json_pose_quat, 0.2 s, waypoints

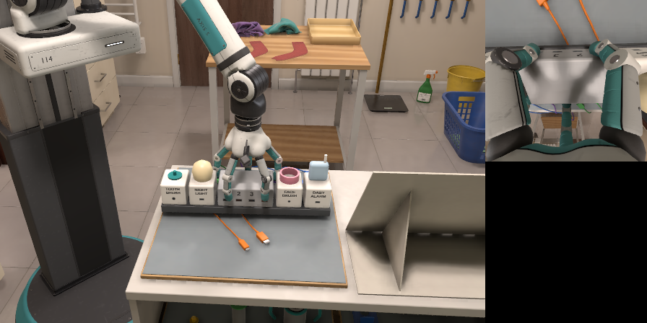R 619 205 935, -2 1 -100, -99 17 2, 104, tips 0 -73 146, 67 -26 148, 45 63 147, -16 24 147, -67 -19 147. Base. Camera 1299 -415 1560, -63 56 -53, 67 75 0
{"arm": {"position": [0.619, 0.205, 0.935], "rotation": [0.004, 0.646, -0.763, -0.007], "gripper": 0.104, "thumb": [0.000, -0.073, 0.146], "index": [0.067, -0.026, 0.148], "middle": [0.045, 0.063, 0.147], "ring": [-0.016, 0.024, 0.147], "little": [-0.067, -0.019, 0.147]}, "base": [0.000, 0.000, 0.000]}

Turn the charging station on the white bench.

{"arm": {"position": [0.621, 0.205, 0.958], "rotation": [0.000, 0.646, -0.763, 0.000], "gripper": 0.087, "thumb": [0.000, -0.033, 0.142], "index": [0.018, -0.005, 0.139], "middle": [0.010, 0.014, 0.137], "ring": [0.009, -0.012, 0.114], "little": [-0.013, -0.005, 0.134]}}
